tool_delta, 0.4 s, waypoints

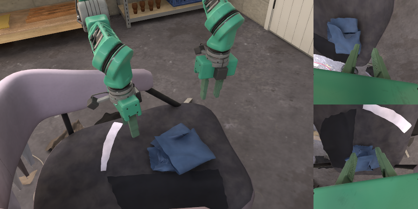R -112 560 547, 4 100 2, -49 0 87, 50. L 130 543 654, -10 99 -3, 96 11 27, 34. Base. Camera 1171, -4 65 76, 100 7 0

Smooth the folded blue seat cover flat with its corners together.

R523503493500495499500 L487438517490499518536 B500500500
